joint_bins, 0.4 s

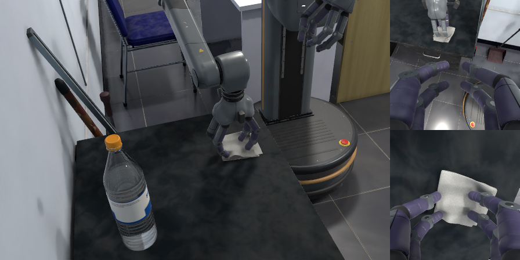R joints -38 118 16 88 -66 70 86, 580 -460 22, -4 -1 -100, -18 98 0, 51, tips 22 -35 176, 22 35 176, -22 35 176, -22 -35 176. L joints 98 32 -79 110 -80 66 -88, 446 -173 240, 12 -57 -81, -98 -20 0, 23, tips 22 21 176, 22 -21 176, -22 -21 176, -22 21 176. Torso joints 428. Camera 1479 -692 817, -78 11 -62, 21 97 -10

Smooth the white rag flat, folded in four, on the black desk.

128 128 128 129 128 128 129 90 128 128 128 128 128 128 128 129 128 128 127 128 128 128 128 128 128 128 128 38 128 128 128 128 128 128 128 128 128 128 128 128 128
